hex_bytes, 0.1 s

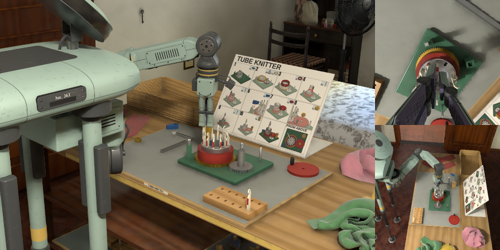R 68 607 1693, 0 100 0, 22 0 98, 4. Base. Camera 763, 0 34 94, 100 -1 0

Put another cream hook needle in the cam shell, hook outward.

7FF80180D800800800FFF800800800
